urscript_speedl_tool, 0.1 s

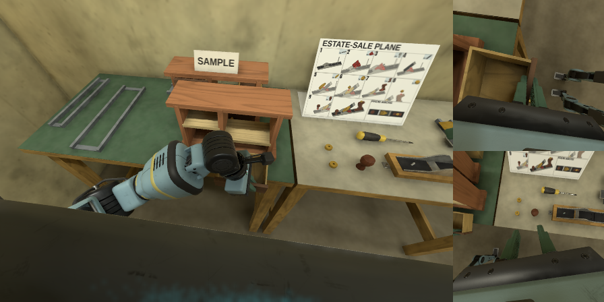R 449 238 230, 0 87 49, 98 -10 18, 36. L 77 488 240, 44 90 6, -17 15 -97, 10. Base. Head 8 53. Camera 541, 0 80 61, 100 0 0

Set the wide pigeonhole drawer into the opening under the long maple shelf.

speedl(in_tool([0.000, 0.000, 0.000, 0.00, 0.00, 0.00]), a=5) # right
rq_move(172) # right
speedl(in_tool([0.003, -0.020, 0.009, -0.01, 0.02, -0.17]), a=5) # left
rq_move(254) # left
set_base([0.000, 0.000, 0.00])
set_head([0.00, 0.00])
